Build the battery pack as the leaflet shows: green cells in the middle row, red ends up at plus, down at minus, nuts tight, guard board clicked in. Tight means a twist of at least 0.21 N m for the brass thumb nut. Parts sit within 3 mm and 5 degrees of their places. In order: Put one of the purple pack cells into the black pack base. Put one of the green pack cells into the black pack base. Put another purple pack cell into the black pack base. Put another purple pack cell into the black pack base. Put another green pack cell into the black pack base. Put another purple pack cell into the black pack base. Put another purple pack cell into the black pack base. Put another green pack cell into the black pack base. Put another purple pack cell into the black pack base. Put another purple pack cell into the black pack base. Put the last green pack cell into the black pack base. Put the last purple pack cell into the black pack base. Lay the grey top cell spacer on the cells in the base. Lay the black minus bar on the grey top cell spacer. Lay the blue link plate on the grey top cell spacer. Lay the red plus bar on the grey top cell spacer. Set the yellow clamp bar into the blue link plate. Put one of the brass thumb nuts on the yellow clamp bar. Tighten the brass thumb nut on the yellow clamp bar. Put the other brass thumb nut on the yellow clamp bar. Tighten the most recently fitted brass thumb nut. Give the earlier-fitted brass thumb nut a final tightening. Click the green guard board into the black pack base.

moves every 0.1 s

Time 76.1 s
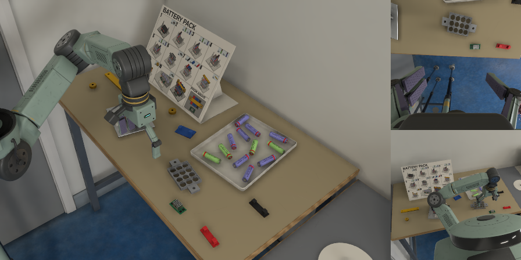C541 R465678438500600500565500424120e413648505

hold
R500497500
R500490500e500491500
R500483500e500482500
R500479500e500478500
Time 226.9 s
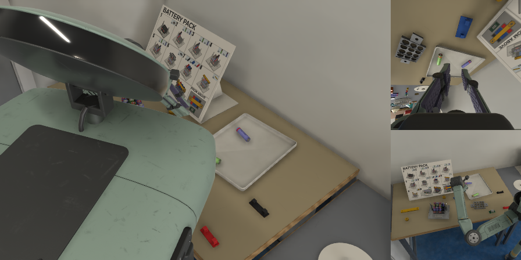C541 R494692490553585502532478592024e397686439

R550535459508511533500
R546536460506511532500
R545537462504512531500
R542536466503511528500
R530532476502508520500
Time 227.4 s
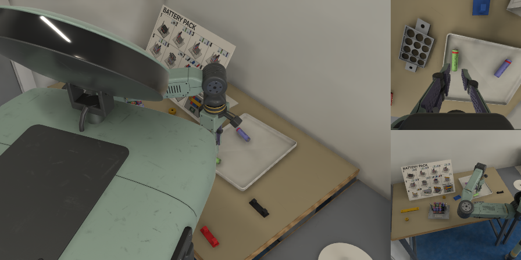C541 R518712471501600505558496581024e424661463

R519526486501505512500
R509518494500502506500
R503510498
R500504500
R500501500
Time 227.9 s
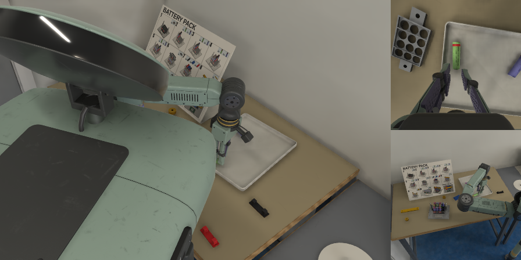C541 R521719468493600505560500580024e435660468

hold
hold
R499503501
R499506501
R500510502
R500512502
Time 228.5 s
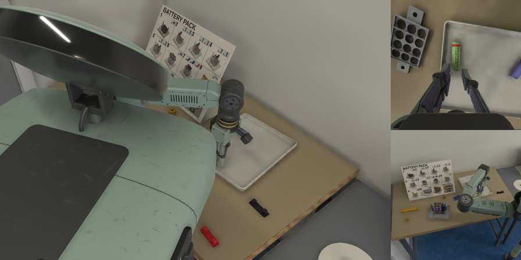C541 R521721469493600505560500580025e435662468

R500512501
R501509500
hold
R500501500
R500500500500500500475
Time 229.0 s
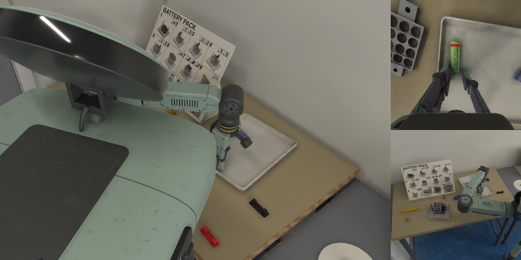C541 R521725469493600505560500580024e435663468

hold
R500500500
hold
hold
hold
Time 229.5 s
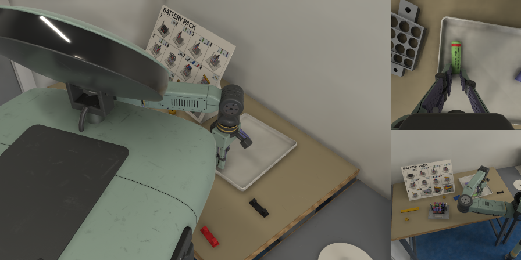C541 R521725469493600505560500580017e435664468

R500499500
R500494500
R500489499
R499482499
R499479500e499493499
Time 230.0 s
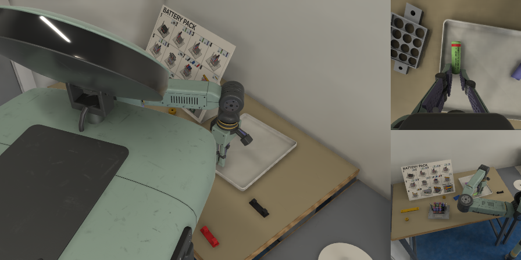C541 R521721469493600505560500580017e435661468

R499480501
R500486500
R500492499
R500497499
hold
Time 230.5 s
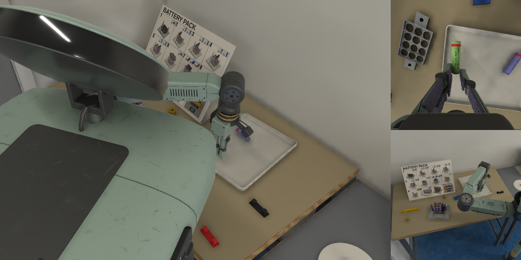C541 R521714469493600505560500580017e435659467

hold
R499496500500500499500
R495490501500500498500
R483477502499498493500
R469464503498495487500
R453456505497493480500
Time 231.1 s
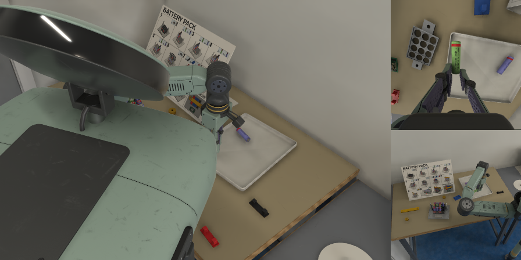C541 R514705469504600504557495582017e423659461

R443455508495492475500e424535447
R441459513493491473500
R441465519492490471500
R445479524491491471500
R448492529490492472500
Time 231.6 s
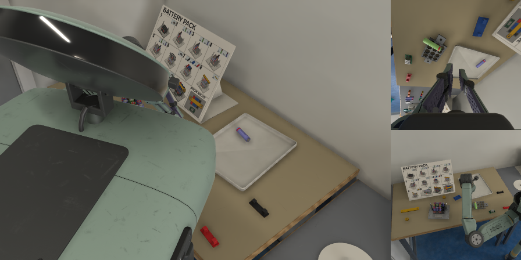C541 R484685477551586498536480591009e392682433

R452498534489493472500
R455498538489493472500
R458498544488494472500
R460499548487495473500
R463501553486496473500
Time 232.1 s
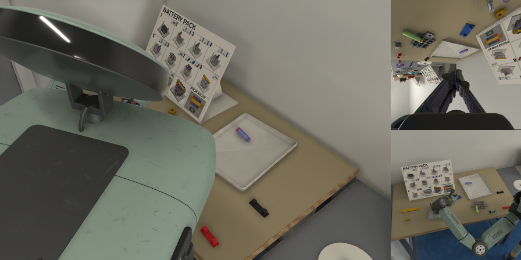C541 R459684497587548492516487598000e394703427

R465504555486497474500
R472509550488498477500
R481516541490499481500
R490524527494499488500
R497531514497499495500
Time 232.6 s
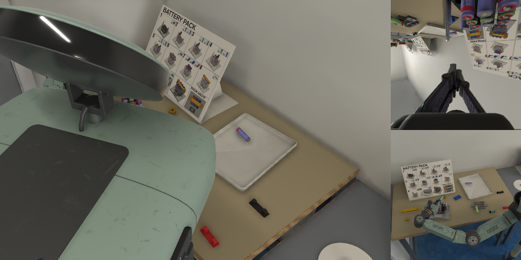C541 R445690520599510489511501599000e404704441

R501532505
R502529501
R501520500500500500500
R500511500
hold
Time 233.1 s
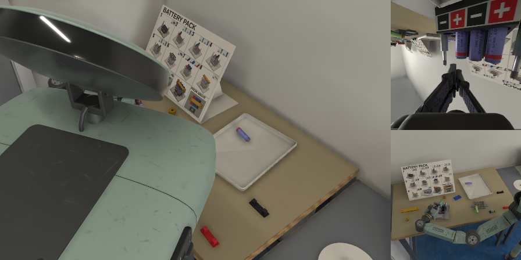C541 R446702521599508489511501599000e407708441

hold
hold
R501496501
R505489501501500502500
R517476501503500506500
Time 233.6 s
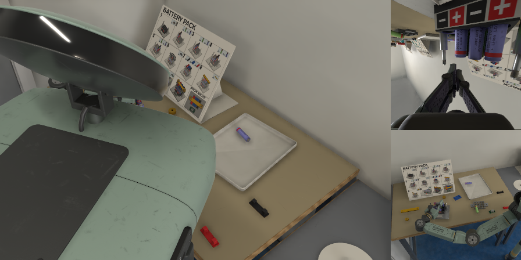C541 R446701521599509489511501599000e407708441

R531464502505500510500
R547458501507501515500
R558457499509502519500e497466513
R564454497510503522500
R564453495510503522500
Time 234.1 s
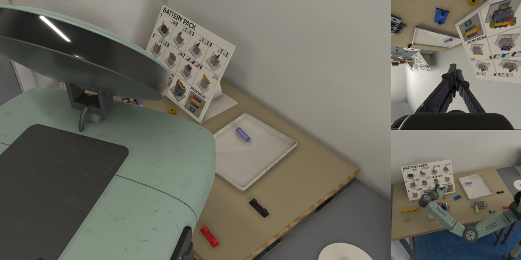C541 R472679522591540489515491598000e405692447

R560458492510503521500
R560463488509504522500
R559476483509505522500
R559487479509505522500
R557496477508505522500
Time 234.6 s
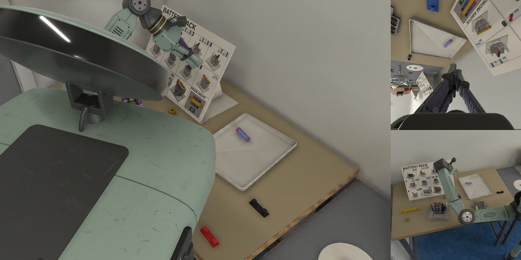C541 R504663515566575492529484594000e417665459

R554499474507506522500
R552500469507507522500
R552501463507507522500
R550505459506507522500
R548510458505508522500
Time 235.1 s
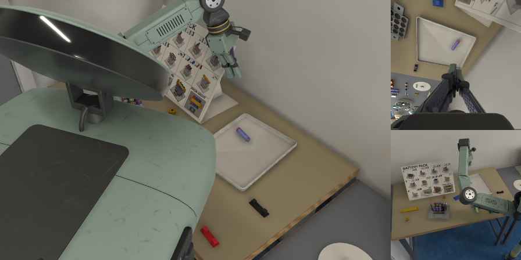C541 R533664497529596497546489588000e440643465

R543518458504507521500
R536526460503506519500
R523529473502504513500
R514527484501503507500
R506519494
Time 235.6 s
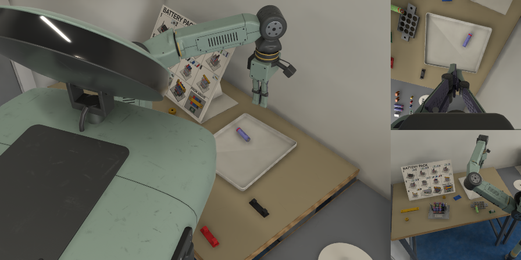C541 R549676481500600500556500583000e462637467

R502511498
hold
hold
R500500500
hold
B499501500
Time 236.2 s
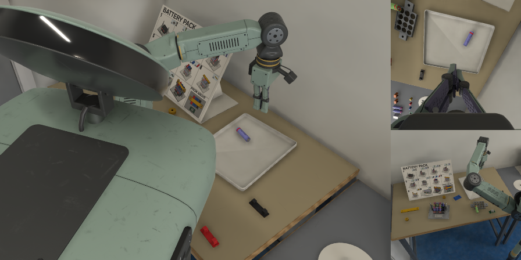C541 R550679480500600500556500583000e462638468

B492505497
B479513492
B467520488
B459525485
B459525485
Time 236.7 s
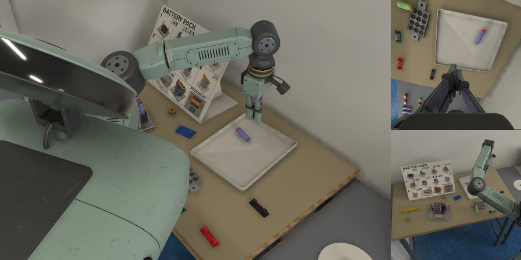C541 R542679466500600500559500580000e455638458

B464522487
B476514491
hold
hold
hold
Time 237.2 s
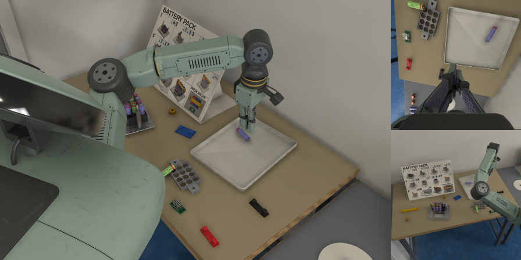C541 R538679458500600500561500579000e449638450

hold
hold
hold
R496500500500503500525
R489500499500508500500
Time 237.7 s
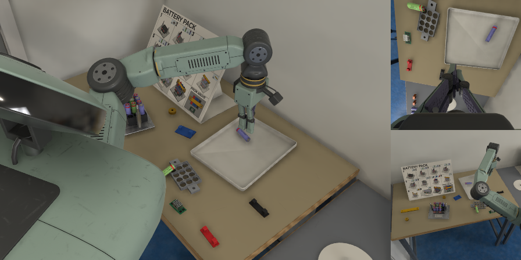C541 R536679457500600500564500577000e449638450

R474504497501520499500
R459511497501532499500
R445520497501541499500
R439528496502547499500e434522493
R437534496502549499500e431524486
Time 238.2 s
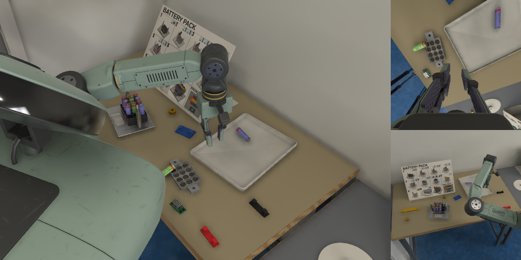C541 R511689455504600503598496520025e424647450

R436535495502550500500e432521478
R434538496503551501500e432527472
R435537496504550501500e436536467
R439536495503548501500
R446534495503544501500
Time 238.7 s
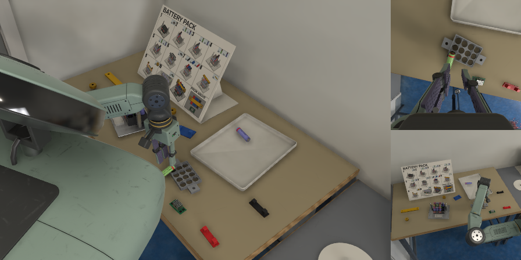C541 R477708452507600504576498435025e389665433

R461531497502532501500
R474529499502520501500
R488521500501509501500
R496510501
R500503501
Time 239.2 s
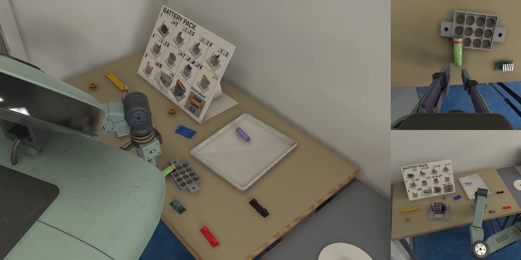C541 R468719452508600505557500418025e379677422

R500501500500500501500
hold
hold
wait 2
R501500500
hold
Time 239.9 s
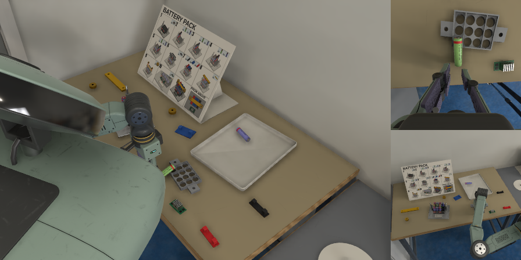C541 R468719452507600505556500417025e379676423

hold
hold
R503502501
R506505502500501500500
R508508502
R507510501500501500500
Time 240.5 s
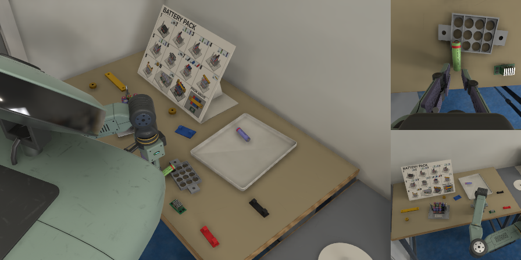C541 R471722453507600505556500417025e381677425

R504510500
R502511500
R501509500
R500506500
hold
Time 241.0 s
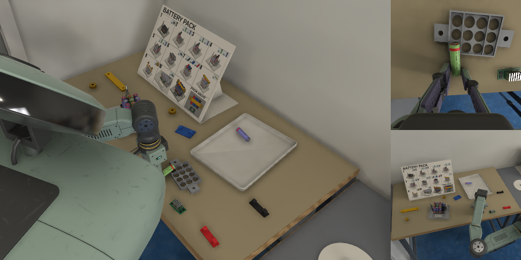C541 R471726453507600505555500417025e381679425

hold
R500500500500500500475
hold
hold
hold
hold
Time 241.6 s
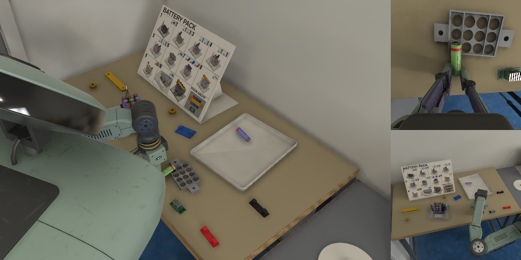C541 R471726453507600505555500417017e381679425

hold
R500499500
R501494500
R501488500
R500482500
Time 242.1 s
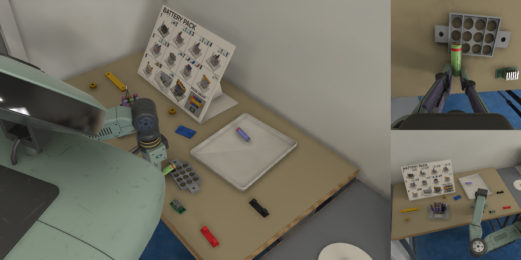C541 R472723453507600505555500417016e381677426

R500478500
R500480501
R500486501
R500492500
hold
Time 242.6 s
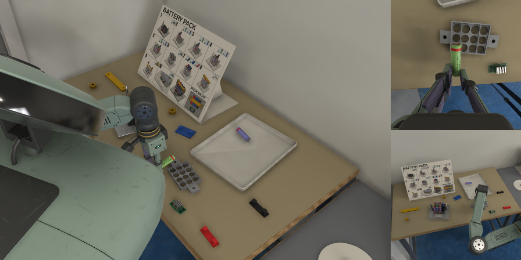C541 R472715453507600505555500417016e382673427

hold
hold
R503500502
R508500504499500500500
R522499509498500502500
R536498514498500503500
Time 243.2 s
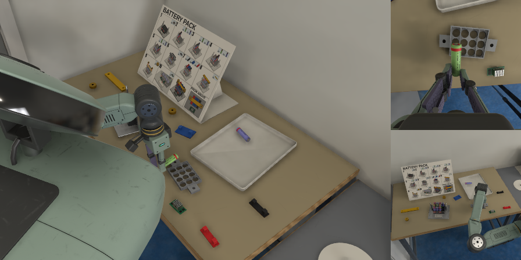C541 R476715455506600503555499417016e386672431

R550499520498500504500
R556500523498500505500
R559501526497500505500
R559502527497499505500
R558501526498499504500
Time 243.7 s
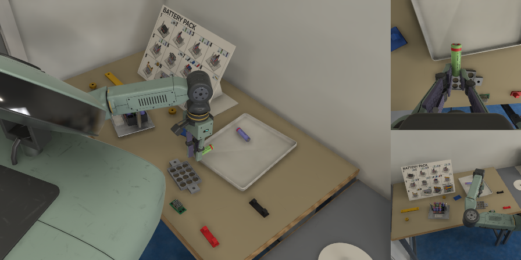C541 R504715468496600496556499417016e419665451

R558500525498500504500
R558499524498500504500
R552500522498500504500
R542499518499500503500
R530500513500500502500
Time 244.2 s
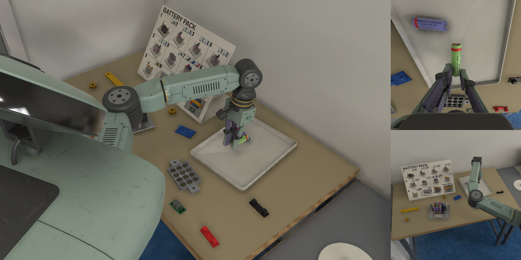C541 R532715479488599490556499417016e455663456

R516503507
R506507503500500500500
R501509502500500500500
R500508501
R499505500
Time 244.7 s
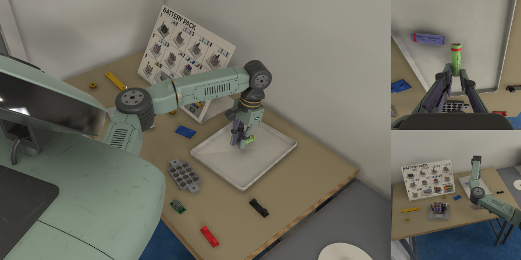C541 R537718482487599491556500417016e460664456

hold
hold
hold
R500503501
R500506501
R500510501
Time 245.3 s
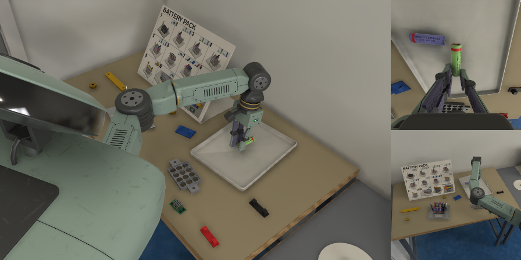C541 R536720482487599491556500417016e460665456

R500512500
R500512500
R500509500500500500514
R499505500500500500508
hold
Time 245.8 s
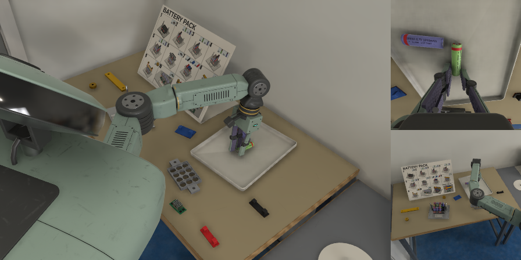C541 R536725482487599491556500417023e460668456

R500500500
hold
hold
R500496500
R499491500501500498500
R497482499504500494500
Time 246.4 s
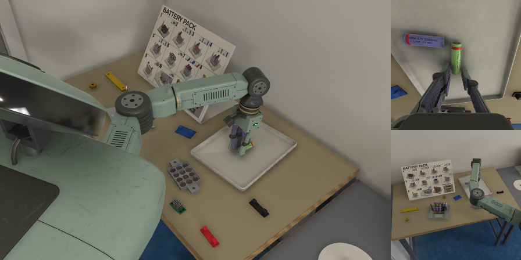C541 R536722482489599492556500417024e457666456

R496478499507500490500
R496481499508501487500
R497490498508501488500e467504501
R498499498505500492500
R500505499502500496500
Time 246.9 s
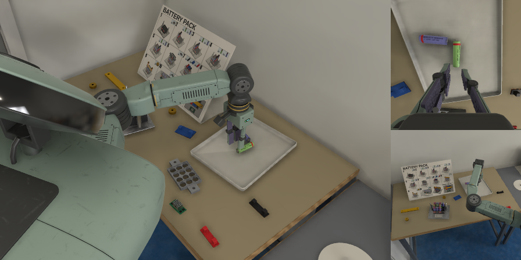C541 R535716481506600505555500417024e444666457

R500508500
R500507500
R500504500
hold
hold
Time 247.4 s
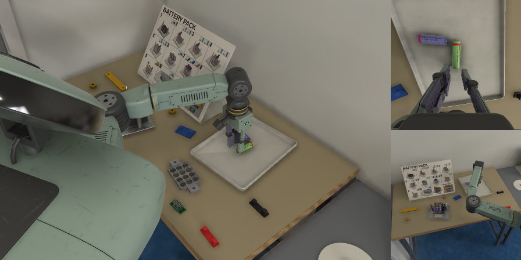C541 R535719481507600505555500417024e443668457

R501503500
R502507501500501500500
R502511502
R502512502500501500500
R501511500
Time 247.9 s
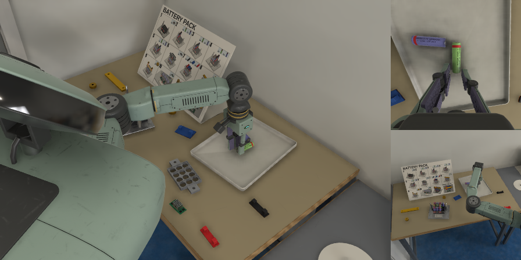C541 R536723481507600504554500416024e444670457

R501508499
R500505500
hold
hold
R500499500500500500475
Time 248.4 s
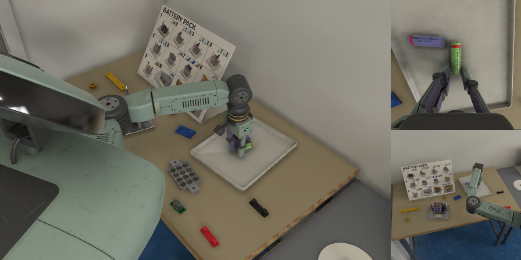C541 R536725481507600505554500416023e444671457

hold
hold
hold
hold
hold
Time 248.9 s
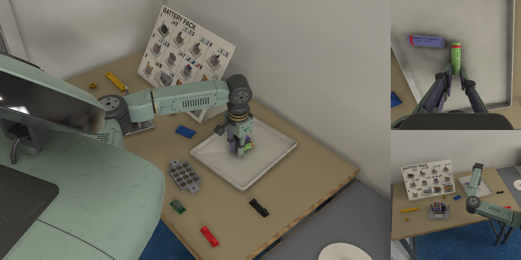C541 R536725481507600505554500416017e444671457

R500499500
R500495500
R500489500
R499482500
R499478501
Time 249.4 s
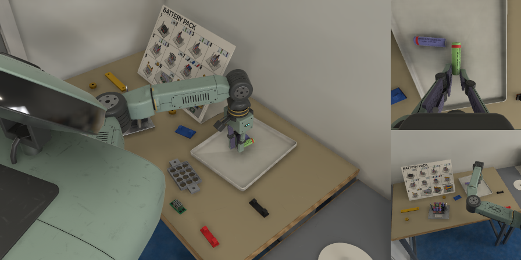C541 R535719481507600505554500416016e444668457

R499480501
R500485500
R501491499
hold
R500500500
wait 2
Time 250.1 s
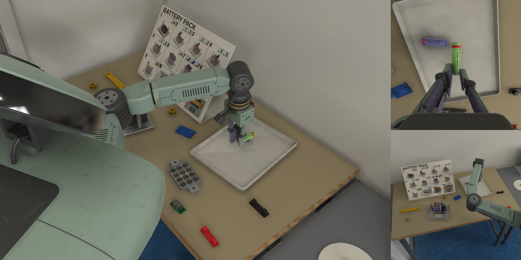C541 R535714481507600504554500416016e444665456

R499496500500500499500
R496490499500498498500
R486477499499491494500
R474466498497483490500
R459459499493474484500
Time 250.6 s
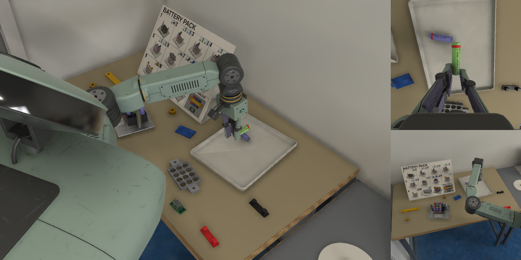C541 R530705481515599505564494424016e435663455

R449458500490467479500
R443461503486463477500
R442467506482462477500
R443479510478463477500
R446491512475466477500
